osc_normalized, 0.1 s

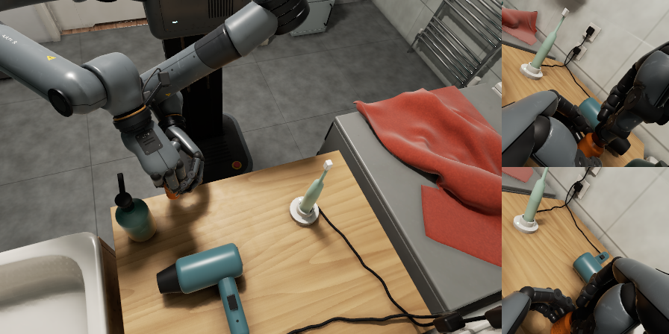R 550 -178 132, 0 0 -100, 94 34 0, 17, tips 17 27 123, 25 60 124, 6 61 124, -14 43 56. L 546 -176 85, 78 -56 -29, -57 -82 4, 25, tips 17 -22 124, 25 -64 125, 6 -64 124, -14 -61 121. Camera 885 -158 699, -47 22 -85, 32 95 8

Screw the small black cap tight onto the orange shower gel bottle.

[-0.002, 0.000, -0.015, 0.000, 0.000, 0.000, 0.96, 0.000, 0.000, 0.000, 0.000, 0.000, 0.000, 0.000, 0.000, 0.000, 0.000, 0.000, 0.000, 0.000, 0.000, 0.000, 0.000, 0.000, 0.000, 0.77, 0.000, 0.000, 0.000, 0.000, 0.000, 0.000, 0.000, 0.000, 0.000, 0.000, 0.000, 0.000]
